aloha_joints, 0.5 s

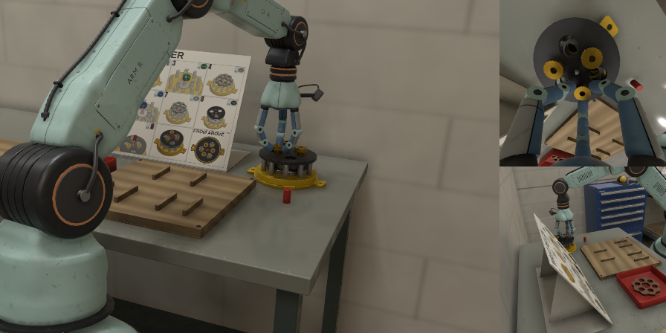R joints 37 30 70 7 71 154, 464 -338 88, 0 -1 -100, -98 21 0, 24, tips 0 -21 146, 18 9 146, -16 10 146. Torso joints 154. Base. Camera -703 -244 409, 95 -3 -31, -1 -100 6
[0.637, 0.518, 1.225, 0.119, 1.239, 2.685, 0.17, 0.000, -0.021, 0.146, 0.018, 0.009, 0.146, -0.016, 0.010, 0.146, 0.154, 0.000, 0.000, 0.000]

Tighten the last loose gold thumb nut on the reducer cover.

[0.637, 0.519, 1.224, 0.119, 1.240, 2.903, 0.24, 0.000, -0.025, 0.146, 0.022, 0.013, 0.146, -0.022, 0.013, 0.146, 0.154, 0.000, 0.000, 0.000]
